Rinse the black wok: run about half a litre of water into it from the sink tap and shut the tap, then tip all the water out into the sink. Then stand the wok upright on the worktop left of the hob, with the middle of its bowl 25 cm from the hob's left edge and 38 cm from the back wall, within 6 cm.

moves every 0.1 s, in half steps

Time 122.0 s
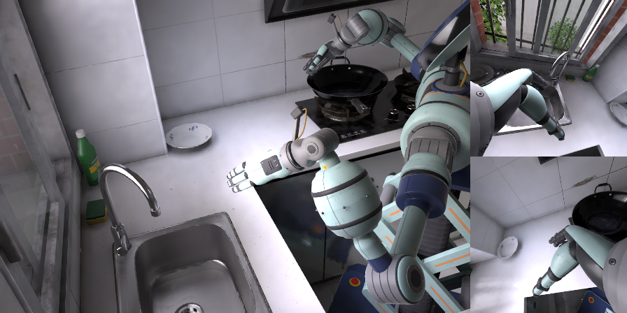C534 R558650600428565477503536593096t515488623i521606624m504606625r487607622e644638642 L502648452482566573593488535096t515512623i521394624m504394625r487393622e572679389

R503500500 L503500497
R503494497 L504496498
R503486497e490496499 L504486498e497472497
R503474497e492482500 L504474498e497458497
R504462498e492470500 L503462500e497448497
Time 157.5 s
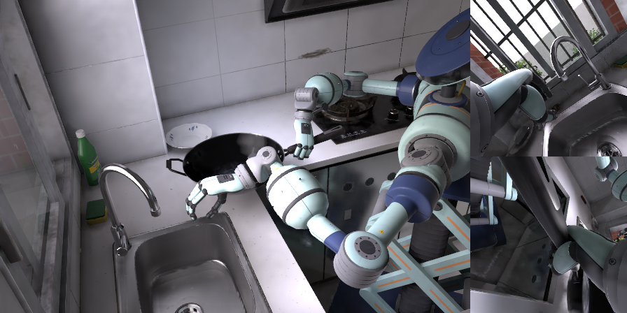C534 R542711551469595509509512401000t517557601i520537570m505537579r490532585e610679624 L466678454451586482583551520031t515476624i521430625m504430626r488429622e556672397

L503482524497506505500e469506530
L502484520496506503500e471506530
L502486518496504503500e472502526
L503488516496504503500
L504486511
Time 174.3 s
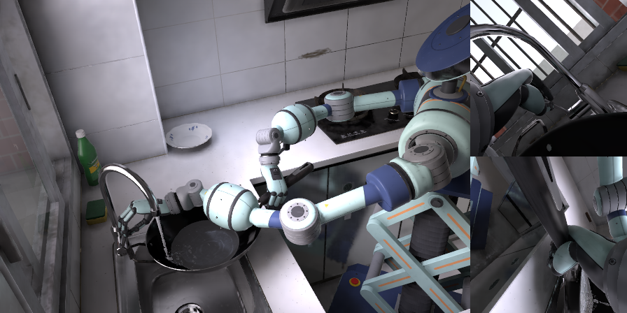C534 R513720500468595496540510409000t517556601i520537571m505537580r490535590e583673569 L409706470439573470574566510003t515457623i521439625m504439625r488444622e532685443

hold
hold
hold
hold
hold
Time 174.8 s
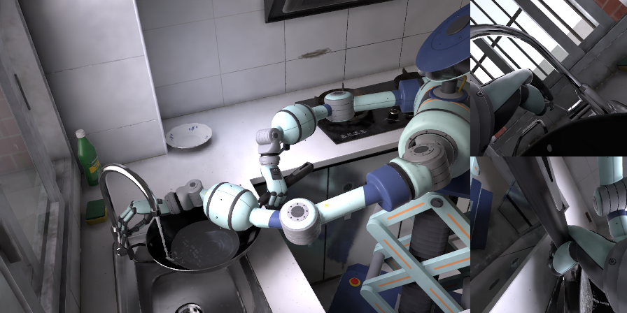C534 R513720500469595496540510409000t517556601i520537571m505537580r490535590e583673569 L409706470439573470574566510003t515457623i521439625m504439625r488444622e532685443

hold
hold
hold
hold
hold
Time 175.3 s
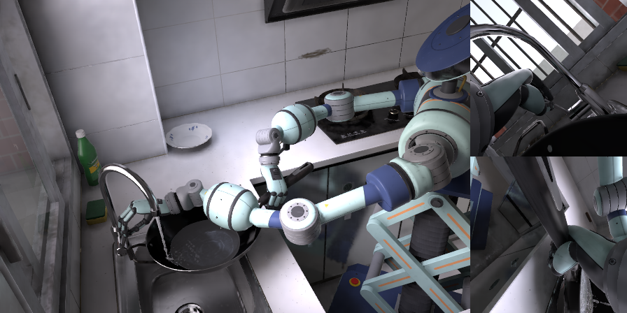C534 R513720500469595497540510409000t517556601i520537571m505537580r490535590e583673569 L409706470439573470574566510003t515457623i521439625m504439625r488444622e532685443

hold
hold
Rr501497495
hold
Rt499506496
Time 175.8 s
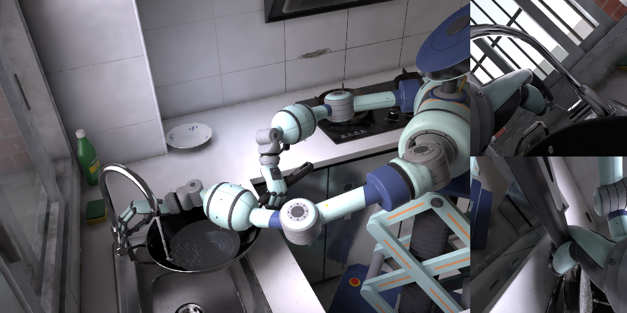C534 R513720500469595497540510409000t517556601i520537571m505537580r490536592e583673569 L409706470439573470574566510003t515457623i521439625m504439625r488444622e532684443

Rm500499496 L508492498
L504490497
Rt499506496r501497495 L499488496
L493486493
L488484492
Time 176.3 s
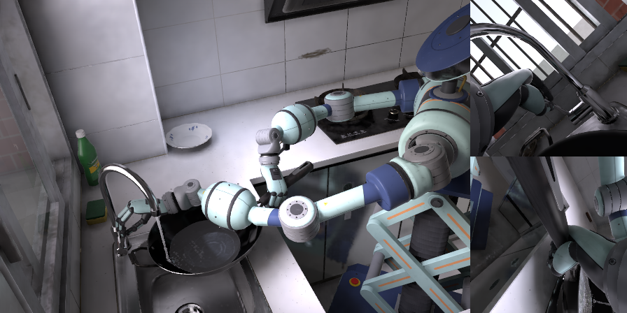C534 R513720500469595497540510409000t518556602i521537571m506536581r489537595e583673569 L407706469439573470575566510004t515458623i521439625m504439625r488444622e531684445

L486484491t500495499i500504499m500502500
L488484490
L492486491t501493498m501504499
L498488492t501494498i500503499m501504498
L502488491t501495498i500501500m501503498
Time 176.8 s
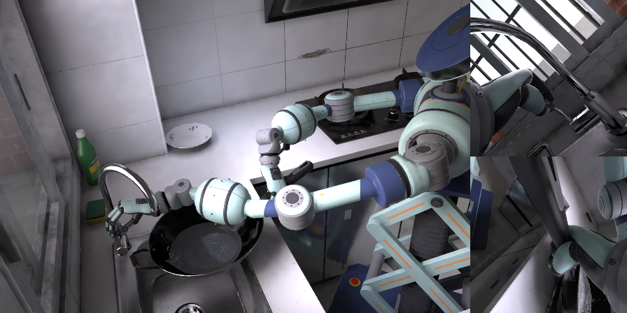C534 R513720500469595497540510409000t518556602i521537571m506536581r489538596e583673568 L402704468439574470575566510006t515461625i521442624m504438626r488444622e529681452

L502492489
L504496491t501490497m500501499
hold
hold
Lm500502500
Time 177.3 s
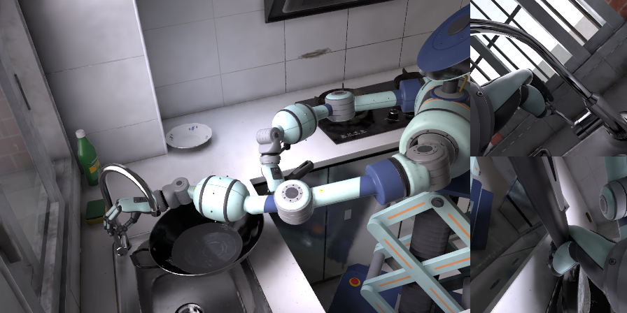C534 R514720500469595497540510409000t518556602i521537571m506536581r489538596e583673568 L401703468439574470575566510012t514467625i521442624m504439625r488444622e529679455

hold
hold
Lt501493498m500500499
Lt500499500m500499500
L512502489t500501500i500499500r500499500
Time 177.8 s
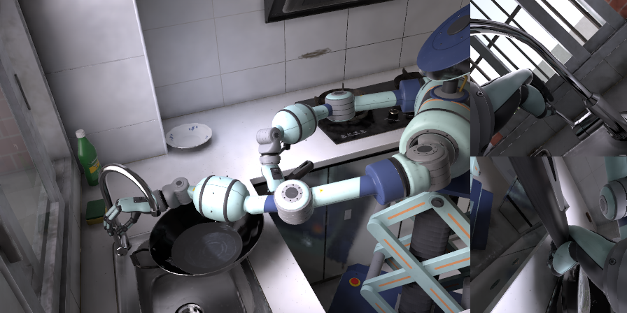C534 R514720500469595497540510409000t518556602i521537571m506536581r489538596e583673568 L400703468439574470575566510013t514469626i521442624m504439625r488444622e529679455

Lm500498500
L515504491i500498500m500498500r500498500
L516496497t501499499i500498500m500498500r500498500
L521482504t501502499i500495500m500495500r500494500
L529468511t502506499i500490501m500492500r500489500
